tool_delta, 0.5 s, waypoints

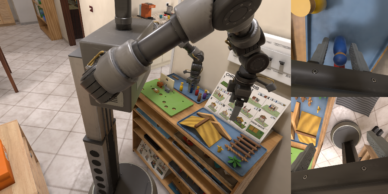R 363 452 556, 0 100 0, -34 0 -94, 110. L 408 826 1241, 0 100 0, 80 0 60, 44. Base. Camera 862, 2 59 80, 100 -4 0

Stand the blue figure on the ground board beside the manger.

R500500500 L499500500500500500456 B500500500
